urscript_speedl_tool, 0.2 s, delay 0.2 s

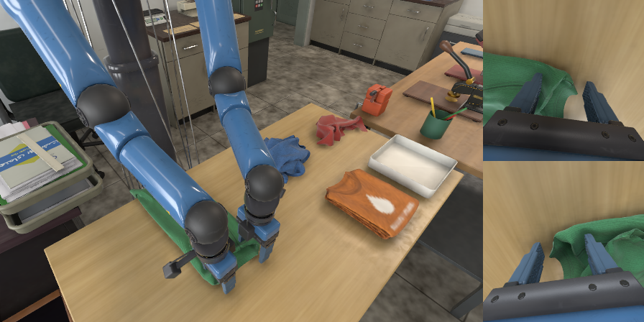R -51 628 307, 4 100 6, -67 -2 74, 66. L 33 627 381, -7 100 -3, 66 2 -75, 66. Base. Camera 650, 0 66 75, 100 0 0

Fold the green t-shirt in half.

speedl(in_tool([0.003, 0.002, 0.014, 0.00, 0.00, 0.00]), a=5) # right
rq_move(77) # right
speedl(in_tool([0.004, 0.001, 0.014, 0.00, 0.00, 0.00]), a=5) # left
rq_move(76) # left
set_base([0.000, 0.000, 0.00])
